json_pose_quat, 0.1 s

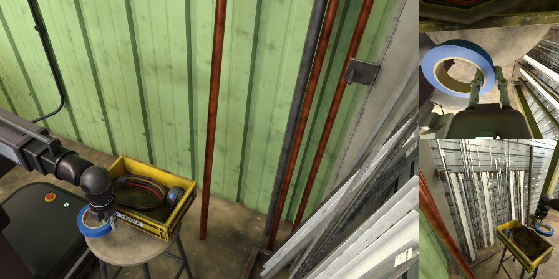R 5 -550 724, 0 -1 -100, 0 -100 1, 17. Camera -399 -1054 1611, 66 31 -68, 43 -90 1
{"arm": {"position": [0.005, -0.550, 0.724], "rotation": [0.004, 1.000, -0.002, 0.001], "gripper": 0.017}}

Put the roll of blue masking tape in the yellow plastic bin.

{"arm": {"position": [0.005, -0.550, 0.752], "rotation": [0.003, 1.000, -0.002, 0.001], "gripper": 0.000}}
